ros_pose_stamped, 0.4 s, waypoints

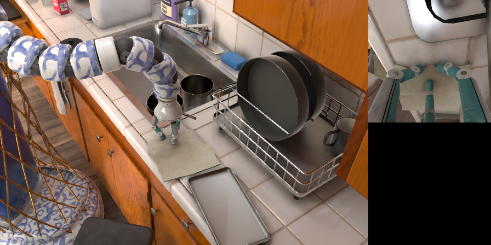R 710 -130 17, 3 -5 -100, 99 11 3, 32, tips 0 -21 147, 21 12 147, -23 13 147. Camera 949 -1081 964, -14 73 -67, 98 19 0
pose: {position: {x: 0.7103, y: -0.1300, z: 0.0166}, orientation: {x: 0.667, y: 0.745, z: -0.007, w: 0.026}}
gripper: {position: 0.0322}
thumb: {thumb_x: 0.0000, thumb_y: -0.0212, thumb_z: 0.1467}
index: {index_x: 0.0212, index_y: 0.0124, index_z: 0.1466}
middle: {middle_x: -0.0230, middle_y: 0.0134, middle_z: 0.1466}

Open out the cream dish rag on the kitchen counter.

pose: {position: {x: 0.7101, y: -0.1298, z: 0.0162}, orientation: {x: 0.667, y: 0.745, z: -0.006, w: 0.026}}
gripper: {position: 0.0175}
thumb: {thumb_x: 0.0000, thumb_y: -0.0133, thumb_z: 0.1468}
index: {index_x: 0.0141, index_y: 0.0088, index_z: 0.1467}
middle: {middle_x: -0.0162, middle_y: 0.0096, middle_z: 0.1467}
